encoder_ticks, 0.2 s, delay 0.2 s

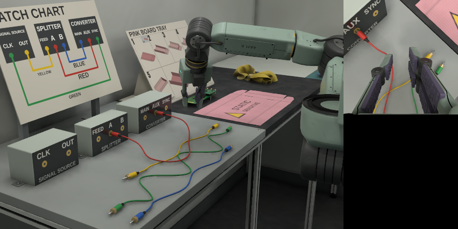R joints 95 110 -78 105 -96 89 70, 640 -395 102, 21 -44 -87, -85 -52 5, 28. Torso joints 570. Camera 233 886 489, 33 -89 -31, -94 -35 0
3126,3296,1160,3241,953,3061,2840,28,570

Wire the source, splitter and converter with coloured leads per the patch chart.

3162,3306,1156,3278,954,3101,3042,28,570
